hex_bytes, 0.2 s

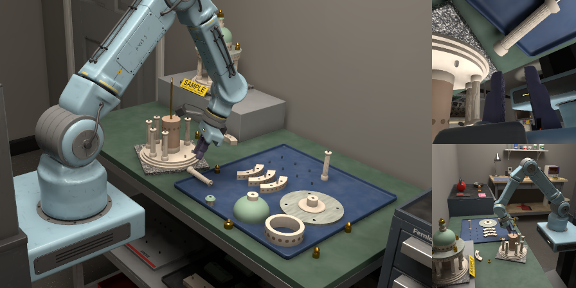R -18 645 1362, -40 91 -10, 25 0 -97, 22. Camera 729, 2 42 91, 100 -5 0

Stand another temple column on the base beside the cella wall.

86187885398272BB04A76
